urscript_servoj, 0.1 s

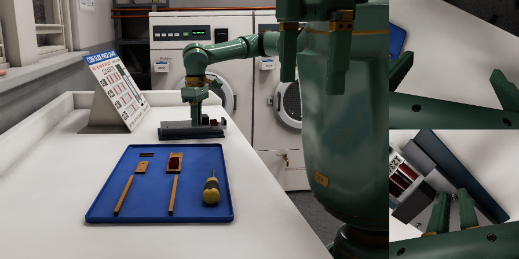R joints 100 101 -98 123 -126 101 -151, 329 -472 51, 0 0 -100, 62 79 0, 14. L joints -3 125 38 120 164 -108 81, 370 293 286, 0 0 -100, 0 100 0, 110. Torso joints 269. Base. Camera 646 770 355, -23 -94 -25, -97 25 -2
servoj([1.7522, 1.7630, -1.7024, 2.1503, -2.1907, 1.7608, -2.6312]) # right
rq_move(223) # right
servoj([-0.0529, 2.1892, 0.6647, 2.1029, 2.8636, -1.8765, 1.4069]) # left
rq_move(0) # left
set_torso([0.269])
set_base([0.000, 0.000, 0.0000])

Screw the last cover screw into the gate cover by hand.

servoj([1.7524, 1.7616, -1.7004, 2.1492, -2.1906, 1.7638, -2.6324]) # right
rq_move(230) # right
